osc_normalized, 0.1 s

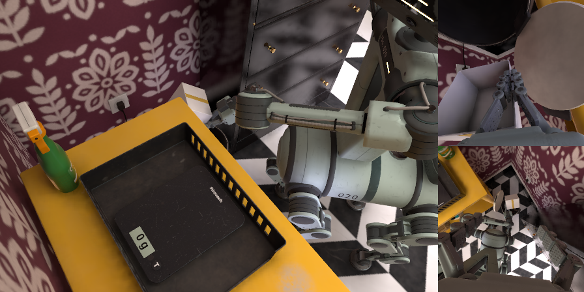R 480 -125 1165, 33 8 -94, 2 -100 -8, 116. L 579 -50 505, 75 33 -57, -39 92 3, 2. Camera 426 675 1466, 5 -57 -82, -99 -16 4

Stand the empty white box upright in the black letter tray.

[0.000, 0.000, 0.000, 0.000, 0.000, 0.000, -1.00, 0.025, 0.001, 0.109, -0.085, 0.014, 0.013, 1.00]
